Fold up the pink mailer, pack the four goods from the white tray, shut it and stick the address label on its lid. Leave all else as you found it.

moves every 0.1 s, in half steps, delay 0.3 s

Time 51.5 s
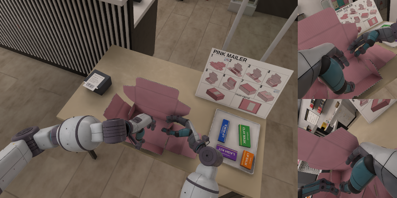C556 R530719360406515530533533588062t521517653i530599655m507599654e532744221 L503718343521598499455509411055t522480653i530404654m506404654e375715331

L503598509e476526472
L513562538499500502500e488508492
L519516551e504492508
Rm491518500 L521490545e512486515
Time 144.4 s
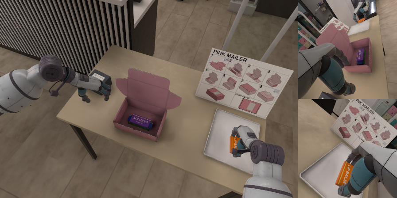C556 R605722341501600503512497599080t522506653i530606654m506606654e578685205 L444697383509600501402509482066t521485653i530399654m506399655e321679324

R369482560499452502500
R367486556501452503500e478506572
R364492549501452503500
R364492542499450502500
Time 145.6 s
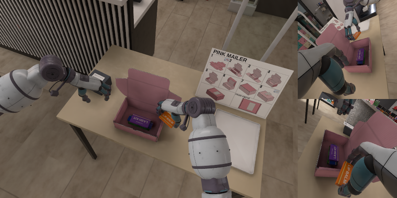C556 R527716368499600502425498566080t522506653i530606654m506606654e561690245 L444697383509600501402509482066t521485653i530399654m506399655e321679324

R423552518500472500500
R460570509
R492570502
R501552498e497514491
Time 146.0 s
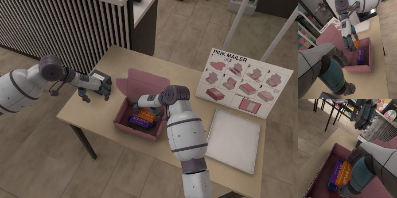C556 R501718374498600501408497540080t522506653i530606654m506606654e548690260 L444697383509600501402509482066t521485653i530399654m506399655e321679324

R503526499
hold
hold
hold
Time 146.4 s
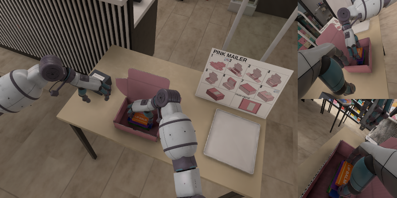C556 R496731375497600501406497534080t522506653i530606654m506606654e543694262 L444697383509600501402509482066t521485653i530399654m506399655e321679324

hold
hold
hold
R500502500t500509500i500495500m500497500
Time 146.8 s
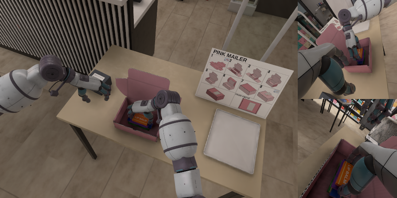C556 R496732375497600501406497534080t522506653i530606654m506606654e544694261 L444697383509600501402509482066t521485653i530399654m506399655e321679324

R500504500t501500500i500499500m500499500
Rt500499500i500501500m500501500
hold
R502498501t499500500i500501500m500501500
R502494501t500499500i500501500m500502500
R500486500t500496500i500506500m500506500
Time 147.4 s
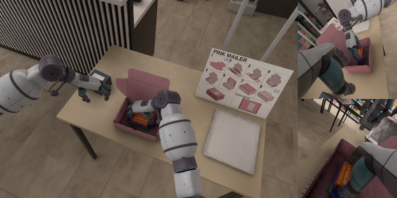C556 R496733375497600501406497534083t522504653i530607654m506607654e544694261 L444697383509600501402509482066t521485653i530399654m506399655e321679324

R500472500t500494500i500508500m500507500
R501434498t500497500i500506500
R499406497
R498424499t500502500
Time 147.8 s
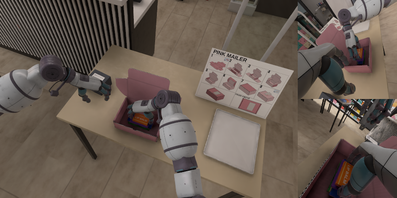C556 R496732375497600501406497534087t521502653i530609654m505610654e544694261 L444697383509600501402509482066t521485653i530399654m506399655e321679324

Rt500502500
hold
hold
hold
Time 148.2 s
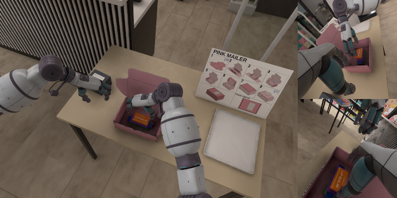C556 R496717375498600502406497534096t521499653i530615654m505615654e546689263 L444697383509600502402509482066t521485653i530399654m506399655e321679324

hold
R507474500498516499500t500502500i500497500m500498500 L497498508492490494500t500498500i500502500m500502500
R516450501498532499500t500506500i500494500m500495500 L495494518483480489500t500495500i500505500m500506500
R522434503498542499500i500494500 L492494526478476486500t500491500i500509500m500509500
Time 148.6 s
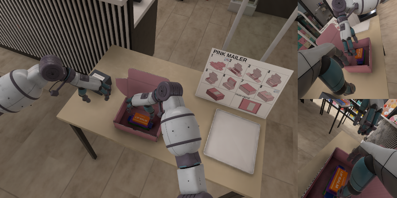C556 R496717375497600501406497534094t521500653i530615654m505615654e546689264 L444697383509600501402509482066t521485653i530399654m506399655e321679324

R522438500498544499500t500506500i500494500m500495500 L493494524478476486500t500489500i500510500m500510500
R522438503498542499500t500505500i500494500m500495500 L492496523478474486500t500489500i500511500m500510500
R522436503498542499500t500505500i500494500m500495500 L492494523478474486500t500491500i500504500m500506500
R522436503498542499500t500505500i500494500m500495500 L492494523478474486500t500497500i500504500m500505500
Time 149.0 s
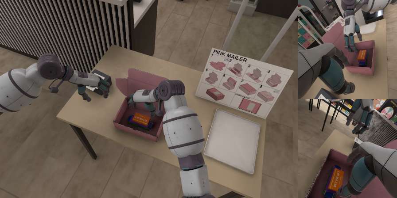C556 R499707375498600500416499554084t522506653i530609654m505610654e551687261 L443696386517598492406513468053t521479653i530406654m506406655e321680323

R522434503498542499500t500505500i500495500m500495500 L493494524478476486500t500501500i500499500m500501500
R521434502498542499500t500505500i500495500m500495500 L493496522477476487500t501496499i500505499m500503499
R521436502497542498500t500505500i500495500m500495500 L492496523478476486500t500499500i500501500m500501500
R521438502497542498500t500504500i500495500m500495500 L494496523480474487500t500497500m500501500
